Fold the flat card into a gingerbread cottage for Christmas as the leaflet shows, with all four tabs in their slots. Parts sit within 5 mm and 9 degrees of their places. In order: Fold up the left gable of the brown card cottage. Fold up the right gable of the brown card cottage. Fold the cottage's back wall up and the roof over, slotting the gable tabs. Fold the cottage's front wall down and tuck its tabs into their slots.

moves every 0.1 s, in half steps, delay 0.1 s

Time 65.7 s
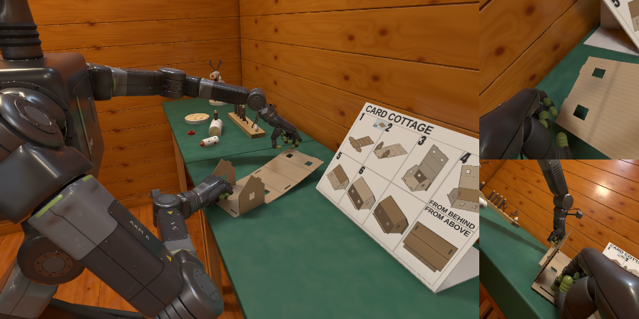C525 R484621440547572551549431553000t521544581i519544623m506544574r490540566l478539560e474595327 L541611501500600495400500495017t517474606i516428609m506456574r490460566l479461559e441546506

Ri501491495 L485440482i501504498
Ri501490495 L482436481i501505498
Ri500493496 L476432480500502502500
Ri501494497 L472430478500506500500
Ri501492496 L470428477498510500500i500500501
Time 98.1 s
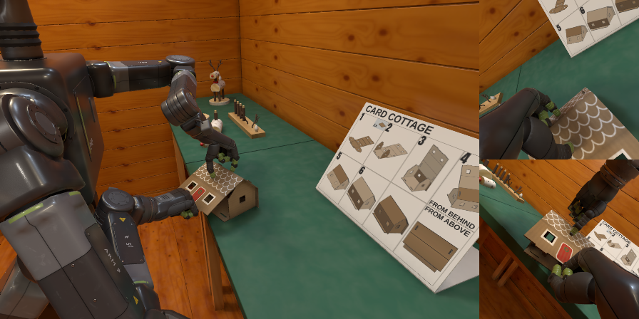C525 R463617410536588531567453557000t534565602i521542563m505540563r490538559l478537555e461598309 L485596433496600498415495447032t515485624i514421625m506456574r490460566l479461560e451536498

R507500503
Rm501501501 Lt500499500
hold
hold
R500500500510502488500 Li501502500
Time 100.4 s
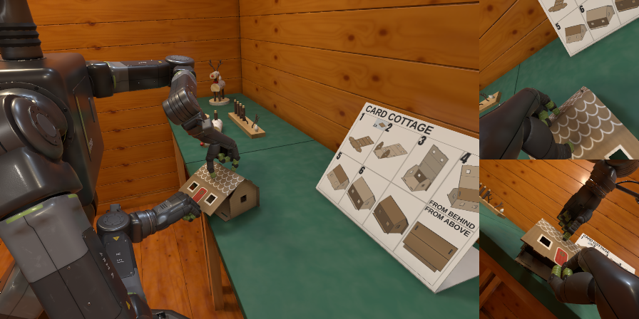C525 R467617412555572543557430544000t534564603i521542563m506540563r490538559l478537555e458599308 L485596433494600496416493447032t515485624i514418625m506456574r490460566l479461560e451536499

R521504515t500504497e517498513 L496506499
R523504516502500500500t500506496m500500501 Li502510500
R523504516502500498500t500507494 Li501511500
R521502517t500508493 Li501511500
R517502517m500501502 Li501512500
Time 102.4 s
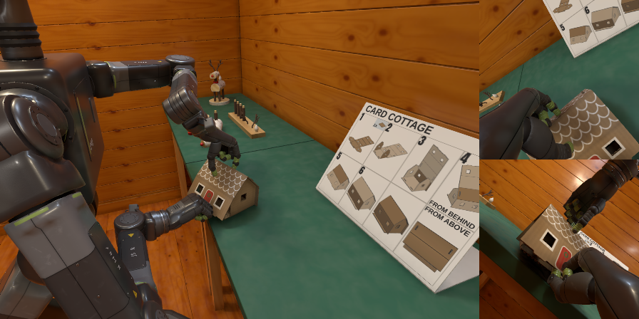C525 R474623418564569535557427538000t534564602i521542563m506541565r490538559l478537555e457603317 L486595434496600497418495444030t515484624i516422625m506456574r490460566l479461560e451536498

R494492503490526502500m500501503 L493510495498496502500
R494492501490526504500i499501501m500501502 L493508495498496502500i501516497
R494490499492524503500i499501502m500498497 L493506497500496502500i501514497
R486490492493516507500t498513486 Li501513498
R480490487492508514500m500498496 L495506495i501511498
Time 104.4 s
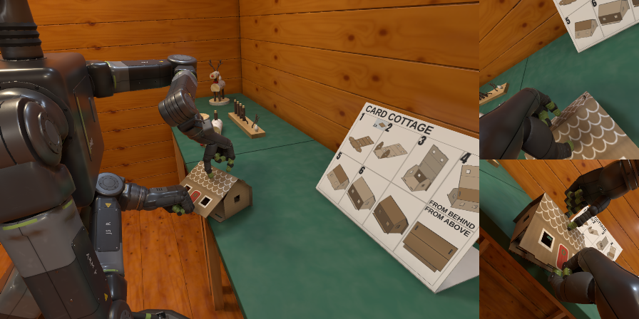C525 R462616409547588504580456540000t535566601i521542564m506540564r490538559l478537555e438610325 L482596433496600497422495438029t516483624i515422625m506456574r490460566l479461560e453535496

R509498503e496500499 L495500497t500501500e507484493
R517498503t497508490e491502497 L510502498t499503500e505482495
R525500506 L520502501i500503500e505476495
R532502507 L529502503e503480495
R538500508 L535502504i501505500e500490500
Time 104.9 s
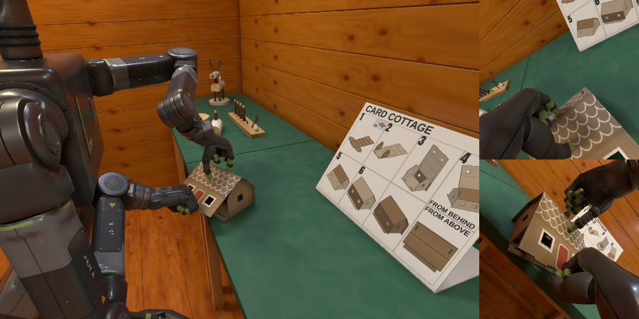C525 R466617410547588504580456540000t534565601i520541563m506540564r490538559l478537555e438610324 L484596433496600497423495436032t515484624i514419625m506456574r490460566l479461560e455529494

R540498507i500501500 L536500506e498494502
R532498507 L529498505i501506500
R523500502t498509491 L521498504
R512500500 L512498500i501507500
hold
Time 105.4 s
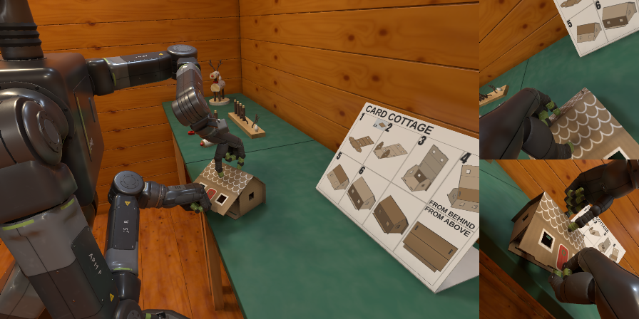C525 R473617411547588504580455540000t534565601i521542563m506540564r490538559l478537555e442609325 L490595434496600497423495436032t515485624i515420626m506456574r490460566l479461560e455528494

Li500507499
Ri500501501
R502498502502500500500 L498500500498500500500
R505500503509500492500 L494500501493496507500
R505502507517502483500 L492502501487494517500
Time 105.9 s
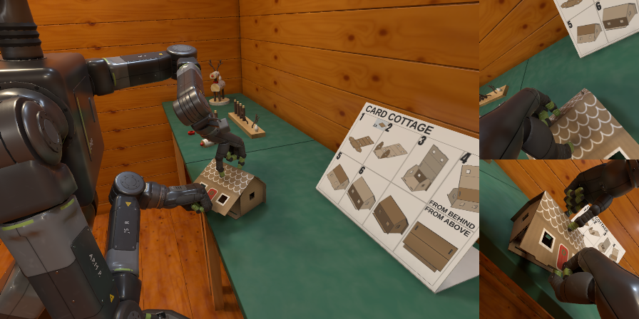C525 R474617411548588506579454540000t534566601i521542563m506540564r490538559l478537555e442609324 L491595435496600496424494436031t515485624i514421625m506456574r490460566l479461560e455528494

R508500509523502478500t499508492 L494500501485496519500i501508500
R510498512525500477500 L498500500485498517500i502509500
R512494512525500477500i500500502 L498502500485500517500i502511500
R512492512525500477500e513496494 L498502498483502519500i502512499
R512488512523500478500 L498502500481502522500i502513499
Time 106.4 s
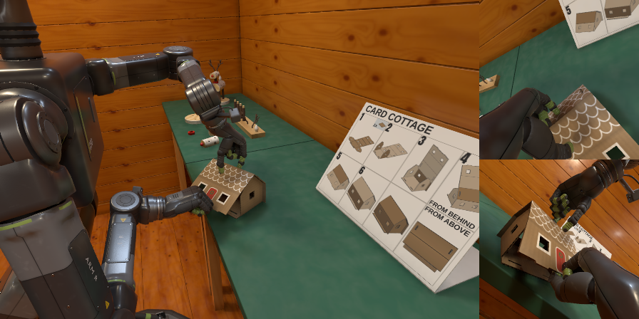C525 R476617414564573522568432528000t534566601i521542563m506540564r490538559l478537555e442608319 L490594435482597484428476435033t515485624i515418625m506456574r490460566l479461560e451529498

R512484512521500480500t499507493 L500502502481500522500
R512482512519500482500 L500502500481500522500i502513499
R512482512519500482500 L498504498483502521500
R515482514519500482500 L495504497483502519500i502514499
R517484513518500485500 L495504495485502517500
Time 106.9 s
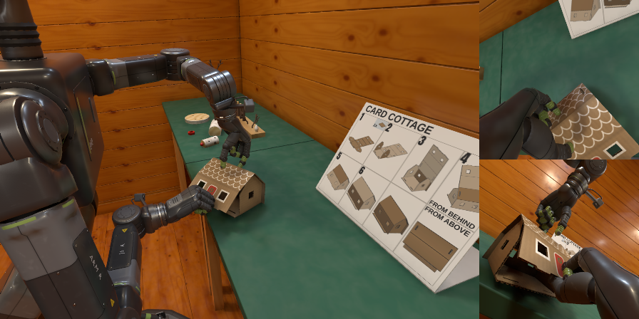C525 R479613417576556534554417515000t534565602i521542563m506540564r490538559l478537555e444608319 L492592436468590471433457440032t515485624i515420625m506456574r490460566l479461560e448530502

R514486510510500490500t500509492 L493508493490502514500
Li501511499
R505494503502502500500
Ri500499502
hold
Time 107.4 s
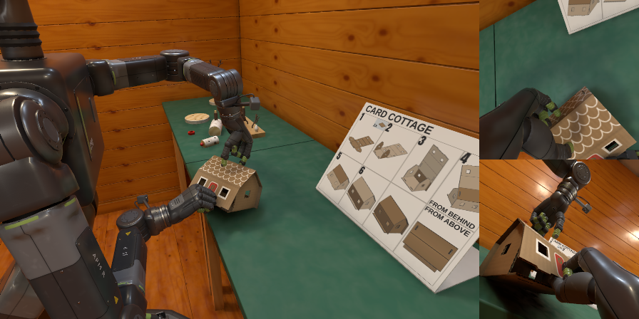C525 R480612418579549537549413510000t534565602i521542563m506540564r490538559l478537555e446608320 L492592436463587467436450442030t515485624i515423625m506456574r490460566l479461560e447531502

R502494502498502502500 L491506493i501510500
R500494498495502507500i500499502 L493502495496502503500
R497494492490500512500t500509493 L493500497500500500500
R492496489486500515500i500499502 L491502493505500495500
R490496488484500515500 L488504488508500490500i500506499e507490493
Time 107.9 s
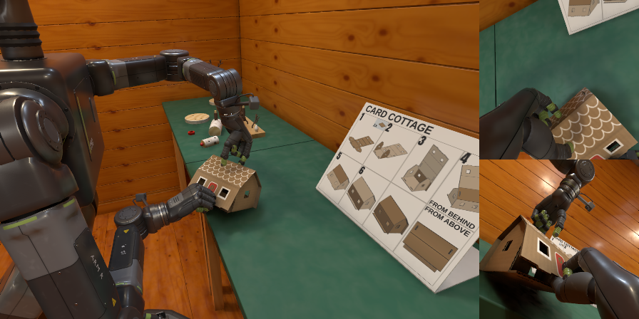C525 R480612417576555534553417515000t534566602i521542564m506540564r490538559l478537555e445608319 L492592437464588468435452441029t515485624i516426626m506456574r490460566l479461560e447531503

R487496486485500517500t500508493 L483504483514500485500i500504499
R485498486483500517500 L478504479517498483500i500503499
R485498484483502517500e494500499 L476506480519498480500i500502499
R485496484483502517500 L476508480519498480500
R487496486483500517500i500499500 L478508481517498481500i500503500
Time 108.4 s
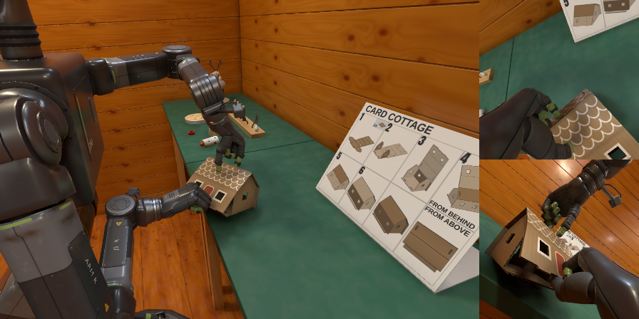C525 R475612412568569525564428526000t534566602i521542565m506540564r490538559l478537555e443608317 L488593433479596481430472435030t515485624i515424625m506456574r490460566l479461560e450528499

R490498490486500515500t500508492 L483508485516498485500i500503500
R494500491490500510500 L488508488512498488500
R497502494493502507500 L490508492507500493500
Ri500500499 L495506495504500497500i501505500
R500500502
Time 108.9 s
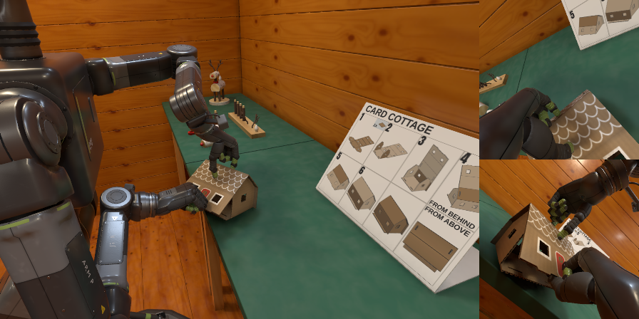C525 R473612409562576518569436533000t534565602i521541565m506540564r490538559l478537555e441608316 L486594431492599492429488431031t515485624i514422625m506456574r490460566l479461560e455528493

hold
Ri500499499
R500500498 L495504497
R494500491i500499498 L491504493500500500500
R489500486500500502500 L484506489502498500500
R487498482 L481506485502496500500
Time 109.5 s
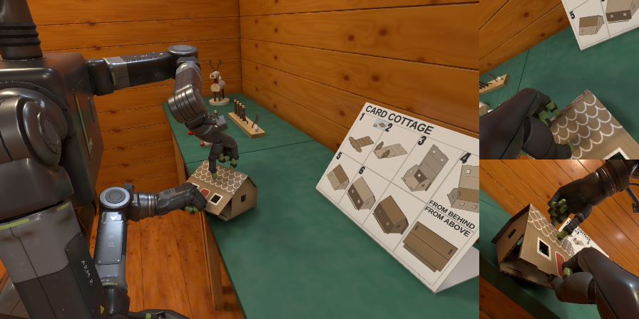C525 R472612409562576518569436533000t534565602i521542564m506540564r490538559l478537555e441608316 L485594431492599492429489431031t515485624i515422625m506456574r490460566l479461560e456528492

R487498484t500508492 L481506485502496498500e513502481
R492498487e507498493 L481504485502496498500e515494479
R495498493e514498498 L483504487502498500500e513490480
Re509498503 Li501507499
R502500502i500500499 L497502496i501509499
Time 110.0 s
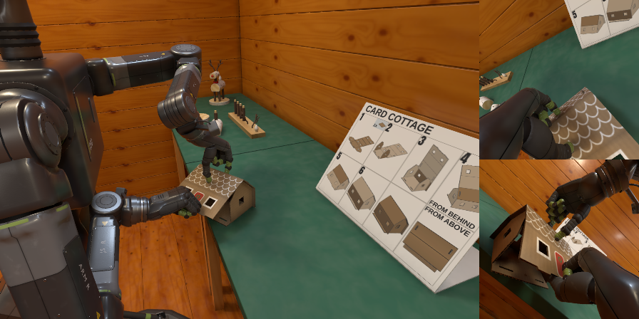C525 R469612405562576518569436533000t535566601i521542563m506540564r490538559l478537555e441607312 L481595427495600495431493428033t515485624i515419626m506456574r490460566l479461560e460527488

R509500505500502500500 L504502499i501510499e501490496
R517500507t499508493 L513504502e500486500
R528498509 L523502504i501510499
R534496510 L529502505i501511499
R539498512i499499500 L534502506
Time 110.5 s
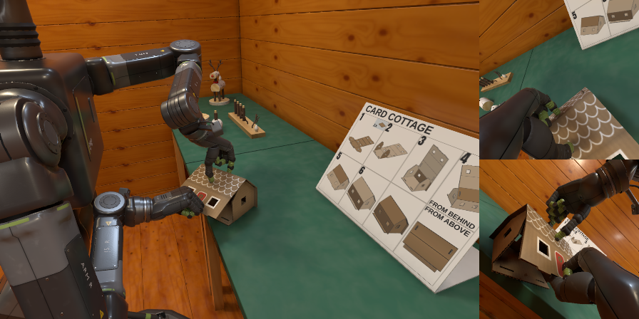C525 R472612406563576518569435533000t535566601i521542563m506540564r490538559l478537555e443607313 L484595428495600495431493428032t515485624i515419625m506456574r490460566l479461560e460524487

R539500512t499508494 L534502506i501511499
R534500510 L527502505
R526498508 L519502503
R515498505t499508493 L508502501i501511500
Re511498506
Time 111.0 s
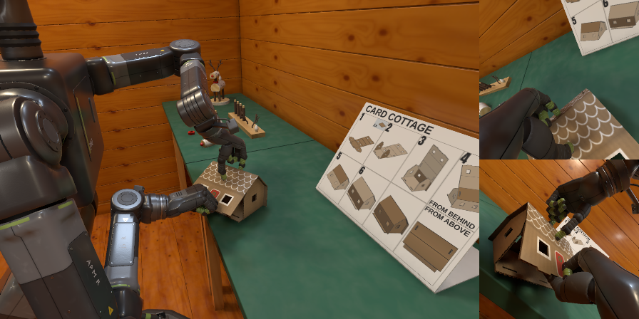C525 R481612408563576518569435532000t535565602i520542563m506540564r490538559l478537555e447606314 L493595430495600495431493428032t515485624i515421625m506456574r490460566l479461560e459524488

hold
Lt500499500
R502498502 L495504497496500503500t501499500
R500498500 L495500497491498508500
R498498498 L493498497486496515500
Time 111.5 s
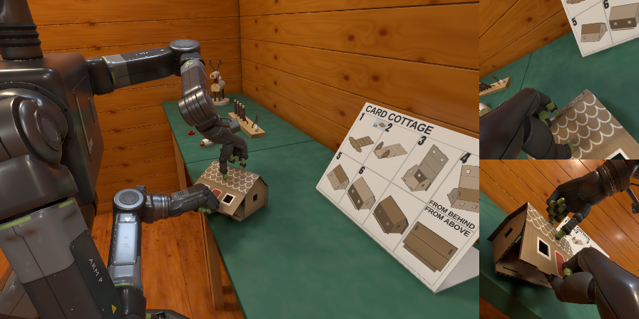C525 R481612408563576518569435532000t535565602i520542563m506540564r490538559l478537555e448605314 L493595430495600495431493428031t515485624i515422626m506456574r490460566l479461560e459524488

R497498496i501500500 L489498498483496517500
R497498494498500502500 L489498498481496518500t499500500
R494498491 L491498497475498523500i501510498e482506523
R494498491499500504500 L493500497472500525500
R495498493 L498502498470502528500i501510498
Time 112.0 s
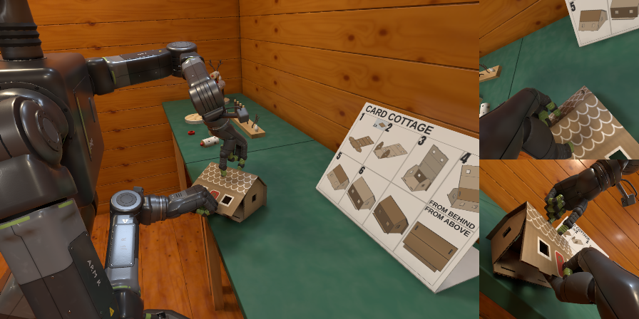C525 R479612406563576518569435533000t534565602i521542563m506540564r490538559l478537555e447605312 L491593430481596480436472428031t515484624i515422626m506456574r490460566l479461560e455525494

R497498494498502502500 L500504502470502528500
Ri499500500 L501506504472500523500
R502498502 L500508502475500521500
L500510502477502520500i501508500
L498510498481502518500i501506500
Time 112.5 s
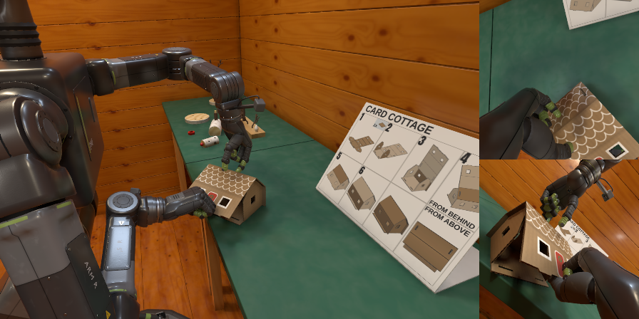C525 R478612404562576518569436534000t534565602i521542563m506540564r490538559l478537555e447605310 L492592431464583458445445438029t515485624i515425624m506456574r490460566l479461560e450530500

Li501505501
L493508493i501502501
Ri500500501 L492508491497502505500i501501501
Li501500501
Li500499501
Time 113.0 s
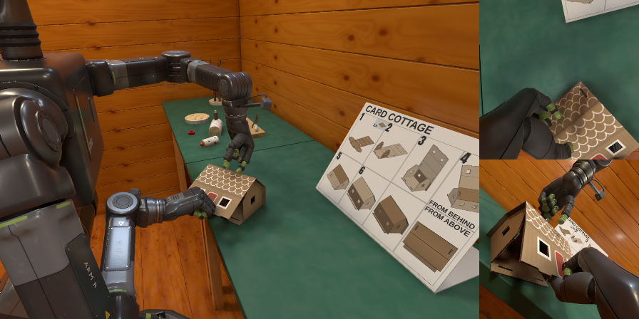C525 R478612404562576518569436534000t534565602i521542563m506540564r490538559l478537555e447604310 L493592432458577452449437442028t515485624i515427625m506456574r490460566l479461560e449532501

Rt501492509 Li500498501
Rt501489512 Li500497501
Rt501486513 Li500496501
Rt500492507 Li500494501
Rt500500501i500500499 Li500492501
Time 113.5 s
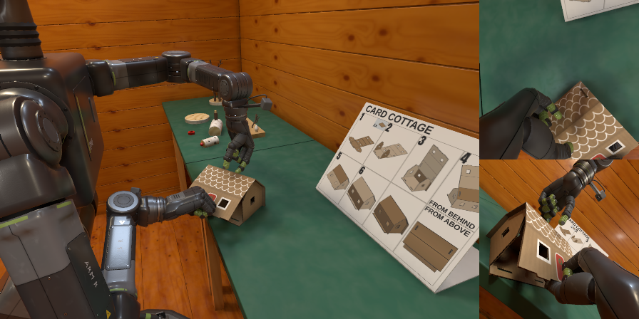C525 R479612405562576518569436533000t535553615i521542564m506540564r490538559l478537555e447605311 L492592431458577452449436442028t515484624i515428625m506456574r490460566l479461560e449532501

Rt499509495 Li500491501
Li500490500
Rt500509495 Li500489500
R500500500t500508495 Li500489500
Li500489501
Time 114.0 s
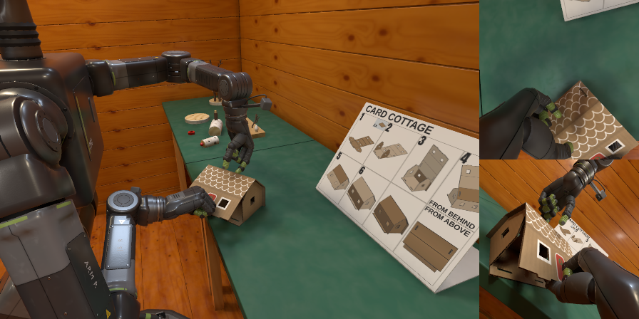C525 R478612405562577517569436533000t534556613i521542563m506540564r490538559l478537555e447605311 L492592431458577452449436443029t515484624i516425625m506456574r490460566l479461560e449532501

Rt500506496 Li500490501
Rt500505496 Li500490501
hold
R502498502502500500500
R502496502511500492500
R505492503520500486500
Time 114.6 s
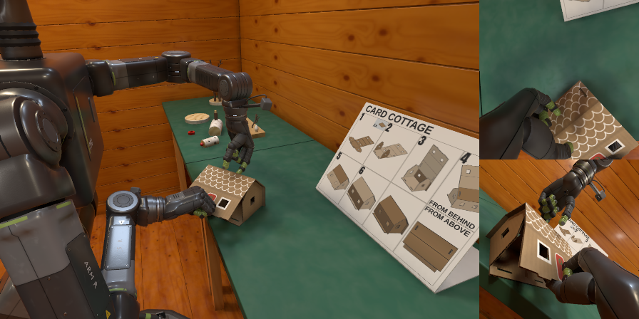C525 R478612405562576518569436533000t534558611i521542563m506540564r490538559l478537555e447605311 L492592431458577452449436443031t515484624i515420625m506456574r490460566l479461560e449532501

R505488503524500484500t501502500
R505486505525500481500t500504498 Li499494500
R505484507525500481500t500507495
R506484509524500484500t500507495
R506482511522502486500t501507495 Li500496501
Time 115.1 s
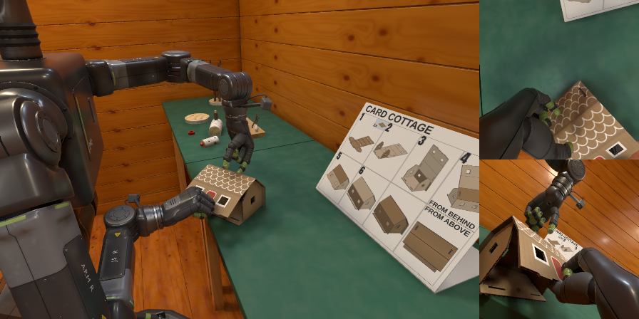C525 R479608406574559534557419517000t534558610i521542562m506540564r490538559l478537555e446604308 L493592431458577452448436442032t515485624i515419625m506456574r490460566l479461560e449532501

R508480511520502486500t501507495 Li500497501
R508478511516500489500e512502512 Li501498501
R508476513515500491500e513502514 Li501500501
R511476514513502492500e509504519
R511476516511502492500 Li501502500
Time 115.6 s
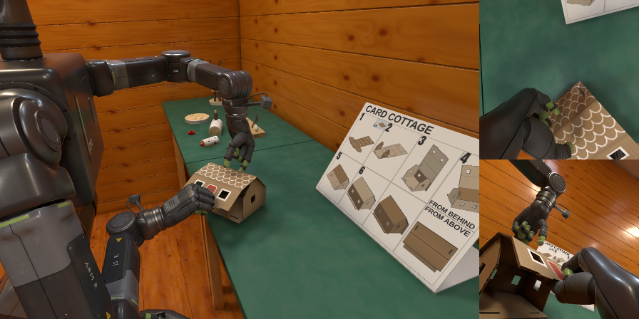C525 R480604408579546542548413505000t534558610i521543561m506540564r490538559l478537555e448604309 L493592432459578453448437442033t515485624i514417626m506456574r490460566l479461560e449531501

R511478516511502492500 Li502503500
R511482514511502494500 Li502504500
R508490511 Li502505500
Rt501502501
R503498504502500500500t501504499
